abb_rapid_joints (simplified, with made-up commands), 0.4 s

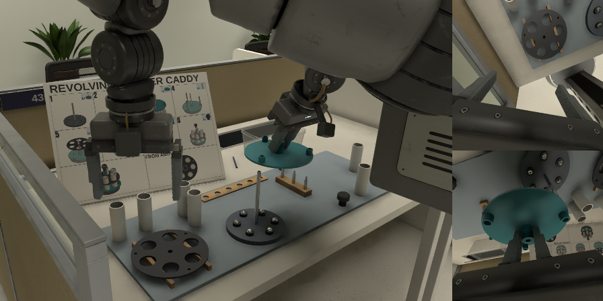R joints 108 -5 -124 128 -72 -25 49, 449 -86 935, 46 -7 -88, 15 99 0, 21. L joints 113 37 -126 121 -62 5 125, 451 271 955, 0 0 -100, -71 -71 0, 110. Torso joints 753. Base. Camera -41 581 1268, 64 -66 -39, -71 -70 3
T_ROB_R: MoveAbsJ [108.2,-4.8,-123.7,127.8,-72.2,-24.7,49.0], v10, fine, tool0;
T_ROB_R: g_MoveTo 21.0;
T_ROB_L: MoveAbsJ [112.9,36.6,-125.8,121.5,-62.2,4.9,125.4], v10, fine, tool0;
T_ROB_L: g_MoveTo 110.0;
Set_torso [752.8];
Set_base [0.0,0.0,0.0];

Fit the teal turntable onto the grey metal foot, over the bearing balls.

T_ROB_R: MoveAbsJ [107.4,-16.9,-120.6,114.8,-75.1,-12.9,60.8], v200, fine, tool0;
T_ROB_R: g_MoveTo 11.6;
T_ROB_L: MoveAbsJ [112.9,36.4,-125.8,121.4,-62.3,5.0,125.5], v10, fine, tool0;
